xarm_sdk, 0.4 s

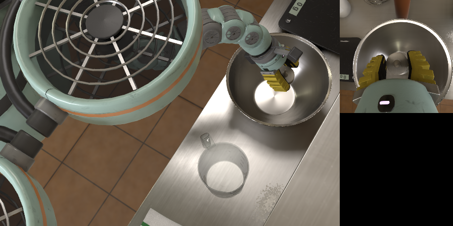R 428 -418 1056, 9 -56 -82, -99 -16 0, 44. Camera -38 -552 2060, 22 30 -93, 54 -83 -14
arm.set_servo_cartesian([428.0, -418.2, 1055.6, -180.0, -34.9, -80.8])
arm.set_gripper_position(434)

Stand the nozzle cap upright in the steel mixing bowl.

arm.set_servo_cartesian([426.4, -420.3, 991.5, -180.0, -34.9, -80.8])
arm.set_gripper_position(373)
